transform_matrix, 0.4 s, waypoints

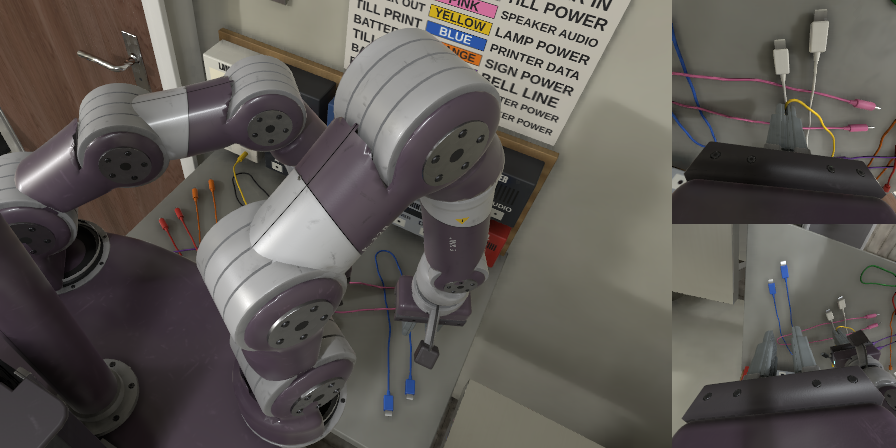R 269 -283 209, 13 6 -99, -42 91 0, 24. L 345 -80 34, 6 4 -100, -48 88 0, 2. Base. Camera -130 -312 896, 57 26 -78, 48 -87 6
right matrix: -0.896 -0.425 0.129 0.269 -0.420 0.905 0.061 -0.283 -0.143 0.000 -0.990 0.209; gripper: 0.024
left matrix: -0.876 -0.479 0.061 0.345 -0.477 0.878 0.038 -0.080 -0.071 0.004 -0.997 0.034; gripper: 0.002
base: 0.000 0.000 0.000

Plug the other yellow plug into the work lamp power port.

right matrix: -0.896 -0.425 0.129 0.269 -0.420 0.905 0.061 -0.283 -0.143 0.001 -0.990 0.209
left matrix: -0.880 -0.471 0.060 0.345 -0.470 0.882 0.038 -0.080 -0.071 0.005 -0.997 0.034; gripper: 0.017
